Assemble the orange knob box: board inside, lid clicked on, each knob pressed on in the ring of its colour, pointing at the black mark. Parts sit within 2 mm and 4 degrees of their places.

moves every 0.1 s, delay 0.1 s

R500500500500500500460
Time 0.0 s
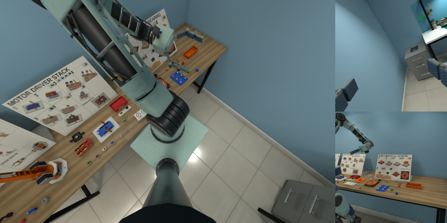C569 R529591349589508455455528415138e451523321

R497502501500498501460
R492504503500495502460
R487508505501491504460
R482512507501487506460
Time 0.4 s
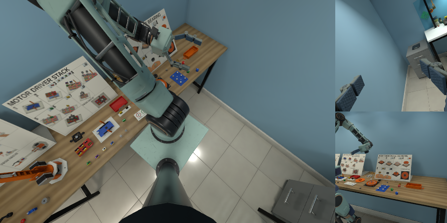C569 R527593350591510460459528413111e450522320

R478513509500484507460
R476514510500483508460
R475515510500483508470
R475515510500483508500
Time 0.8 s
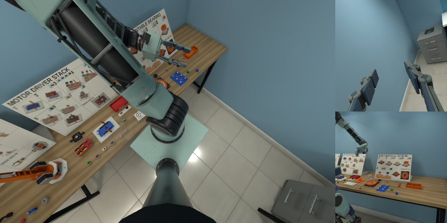C569 R517598353596520483478525406053e450518311

R475515510499483508500
R475515510498483508500
R476515510498483508500
R474515510498483508500
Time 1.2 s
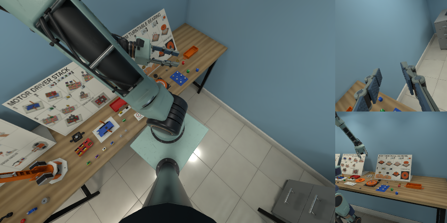C569 R506605358595531508501522402044e451513302

R475515510497484508500
R475515510496484507500
R475515510496483507500
R474515510496483507500
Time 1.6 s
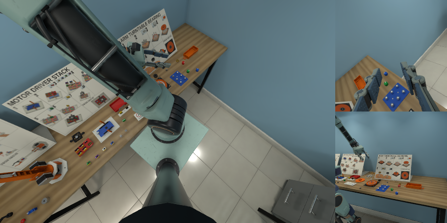C569 R495612362586542529523519405044e454510297

R474515509495483507500
R474515510495483507500
R475514509495484507500
R475514509494484506500
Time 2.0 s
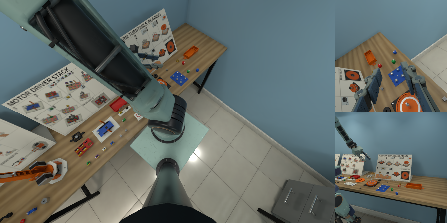C569 R484618366571553546545516412044e457507294

R475515509494484506500
R475515509494484505500
R474515509493483505500
R474515509493483505500
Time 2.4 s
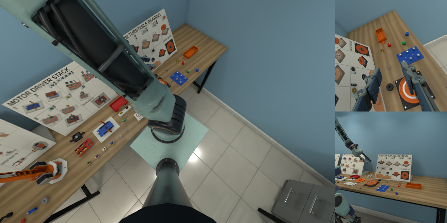C569 R473624370554562556564512424044e459506293

R475515509493484505500
R475514508493484504500
R474514508492484503500
R474514508492484503500
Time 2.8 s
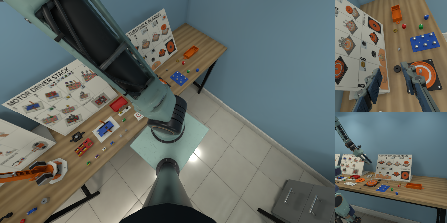C569 R461631374536571560580509441044e460505294

R475514509492484503500
R475515509492484502500
R475515508492484502500
R474514508492484502500
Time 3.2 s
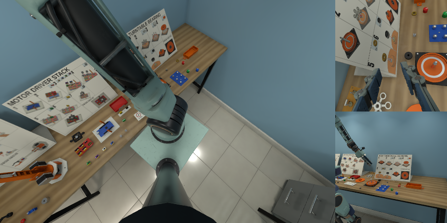C569 R450637378520579558592506461044e459507298

R475514509492484501500
R475514508492484500500
R475514508492484500500
R475514508492484500500
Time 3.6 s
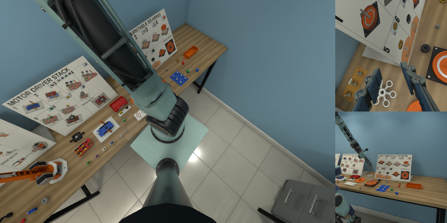C569 R439644381506586551599503484044e459509305

R476514508493485500500
R479513508493487499500
R483510506494490499500
R488506504496493499500
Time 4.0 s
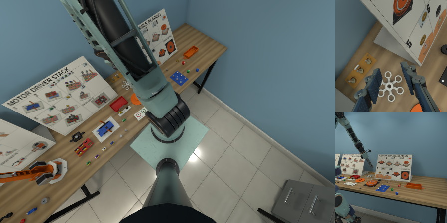C569 R429649385498591541600500504044e462513317

R493503501498495500500
hold
hold
R500500500
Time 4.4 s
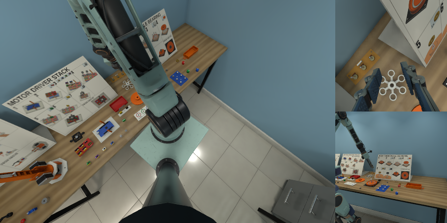C569 R426651385496592539600500510044e464515322

R498501501501497500500
R495503502502493500500
R493505502503489500500
R491505503504486501500
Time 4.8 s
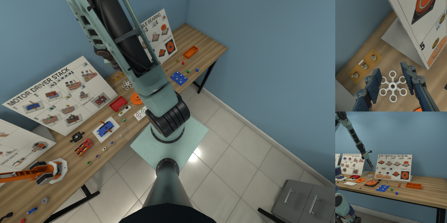C569 R425652386493591540599500517044e463515322

R489506503504484501500
R489506503504484501500
R489506503504484502500e453517467
R487503503504483502500e460519473
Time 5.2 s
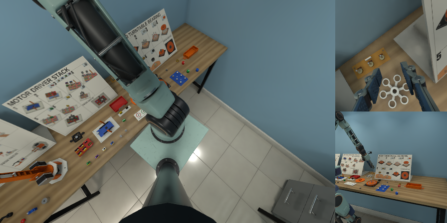C569 R420655387482589542592500540044e452518315

R488503506505483502500e469520484
R487505505505483503500e477519493
R488506504504483503500e483518500
R488506504504483503500
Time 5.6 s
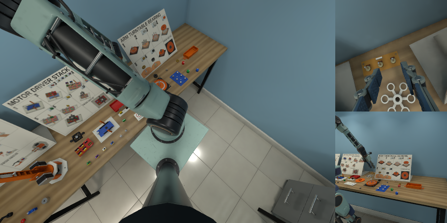C569 R415657389467585541578500562044e439526308

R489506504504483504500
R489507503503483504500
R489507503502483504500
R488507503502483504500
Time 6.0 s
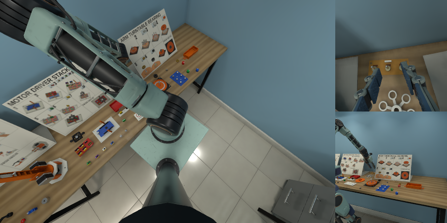C569 R410660390453581535559500580044e434533312

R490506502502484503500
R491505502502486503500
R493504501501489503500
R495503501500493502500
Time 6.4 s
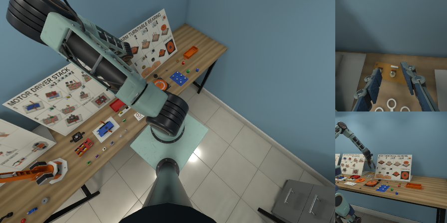C569 R405662391442578525540500592044e434539319

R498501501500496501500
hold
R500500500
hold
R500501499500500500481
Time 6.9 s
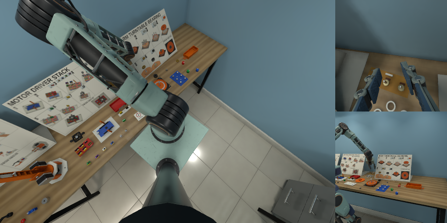C569 R404663391440577522535500594044e434541322

R499505492
R498510484
R496517484
R493523489
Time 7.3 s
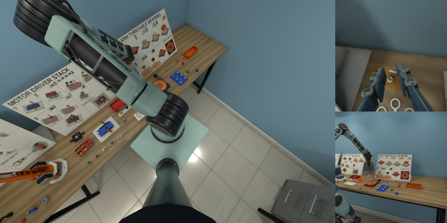C569 R404666387440577522535500594025e433542321

R495522496
R497516499
R498508500
hold
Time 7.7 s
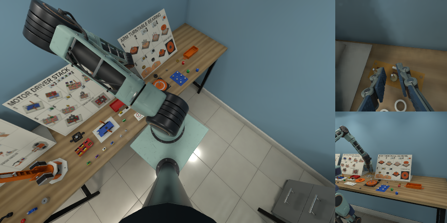C569 R402674385440577522535500594025e430548321

hold
R501500500500501500475
hold
hold
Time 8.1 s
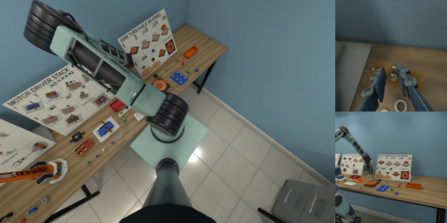C569 R402675385440577523535500594021e430549321

hold
hold
hold
R500499500
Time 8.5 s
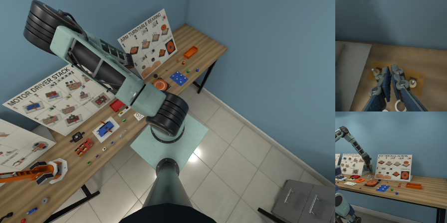C569 R402675385440577523535500594004e430549321

R501494500
R502488500
R502483499
R502481499
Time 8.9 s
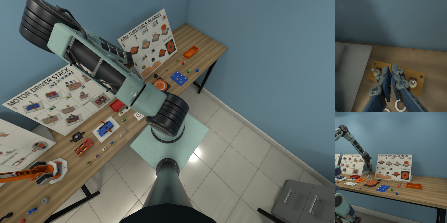C569 R402671385440577523536500593004e430547321

R502483499
R502488499
R501494500
hold
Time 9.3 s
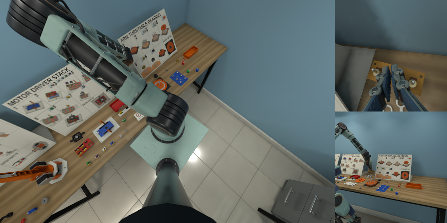C569 R403665385440577523535500594004e433541318

R500500500
hold
R500499499
R503497498500503500500
R507495497500506499500
R512492495499510497500
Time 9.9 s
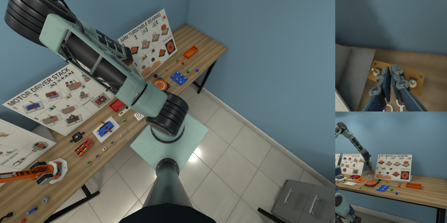C569 R404664384441577524537500593004e433539318

R515491494498514496500
R517489492497516496500
R519488492497517495500
R520487493497517496500
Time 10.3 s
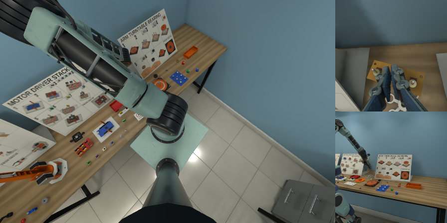C569 R410660382450580532554500584004e435532311

R520487493497517497500
R520488493497517497500
R519488494497517497500
R520488494498518497500
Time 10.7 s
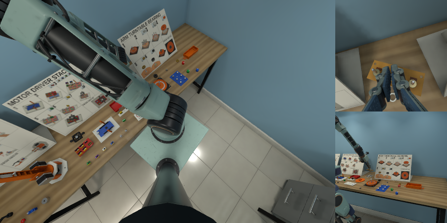C569 R419655378463584539574500567004e440523303

R520488494498518498500
R521487495498518499500
R521487496498517499500
R521487496498518499500
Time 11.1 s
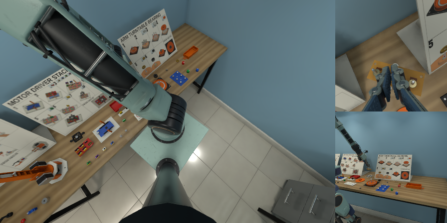C569 R428649376477587544589500545004e447515298

R521487497498518499500
R521488498498518499500
R522489499499518500500
R521490500500517500500
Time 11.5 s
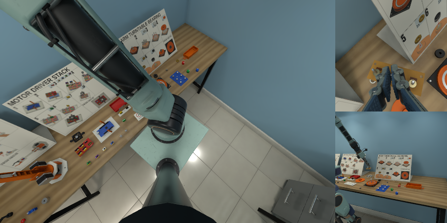C569 R437643375491588546598500520004e457508297

R520490501500517500500
R520492503500518499500
R519493505501518499500
R519495506501518500500
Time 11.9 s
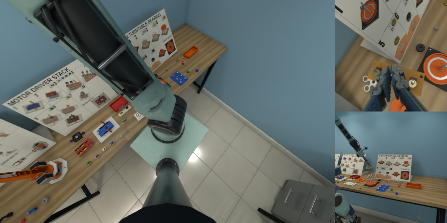C569 R446639375503588547600500493004e461505295

R519496507501517500500
R519497509502517499500
R518499509502518499500
R517500510502518499500
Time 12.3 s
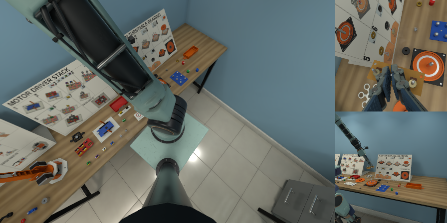C569 R455637378516588546594500467004e460506296

R518501512502518499500
R517502514503517498500
R517503514503517498500
R516503513503517498500
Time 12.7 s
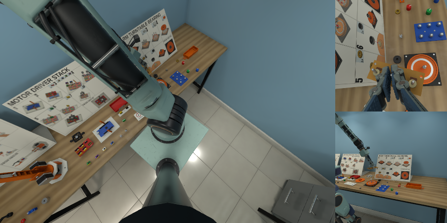C569 R462638383530586542582500442004e454510300

R516503514502517498500
R516503514502517498500
R517503514502517498500
R517503514502517497500
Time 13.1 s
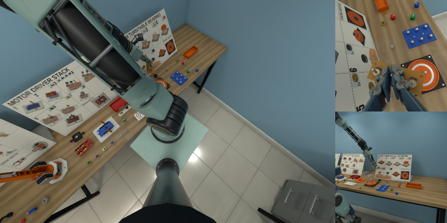C569 R469640389542584535563500423004e449516307

R517503514502517497500
R516504514502517497500
R517503514502517498500
R517503514502517498500
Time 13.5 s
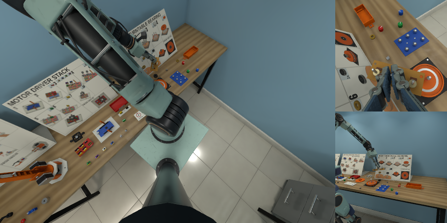C569 R477641396554581524541500409004e445524316

R516504514501517497500
R515504513501516497500
R513503511501514498500e498521519
R510502508501510499500
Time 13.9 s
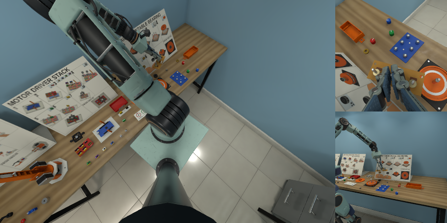C569 R484643402561578510516500401004e445533326

R507501506501507499500
hold
R501500501500501499500
R500500500
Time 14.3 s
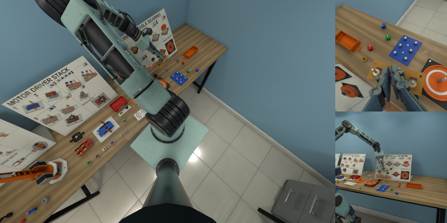C569 R487643404563577503504500400004e444538331

hold
hold
B500498500
B499494500
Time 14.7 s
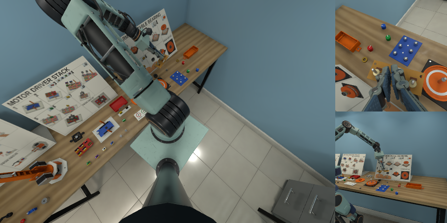C569 R487643404564577503504500400004e444538331

B498489500
B497484500
B496479499
B495476499
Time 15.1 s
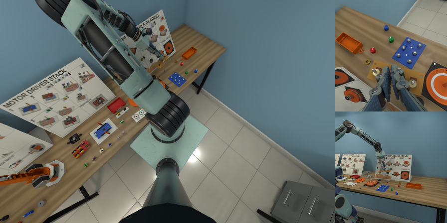C569 R487643404564577503504500400004e443538331

B495473499
B494469500
B494467500
B493465499
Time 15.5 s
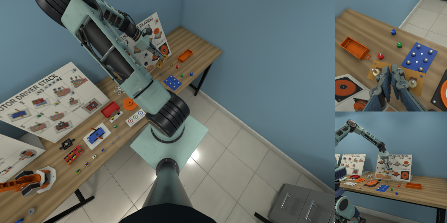C569 R487643404564577503504500400004e443538330

B493464499
B493463499
B493463499
B493464499
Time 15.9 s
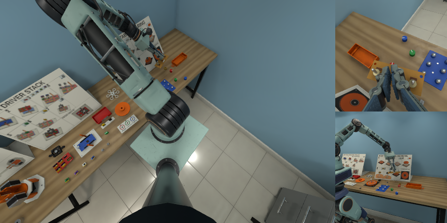C569 R487643404564577503504500400004e443538330

B494465500
B494467500
B494469499
B494472499
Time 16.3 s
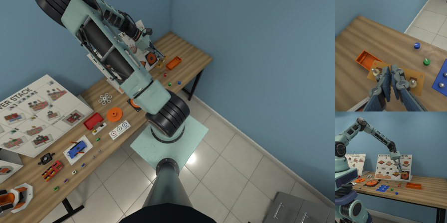C569 R487644404564577503504500400004e443538330

B495476500
B496480500
B497484500
B498488499
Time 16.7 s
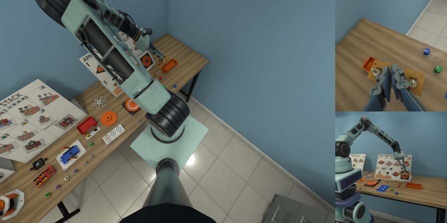C569 R487643404564577503504500400004e443538331

B499493500
hold
hold
R503506504500503500500
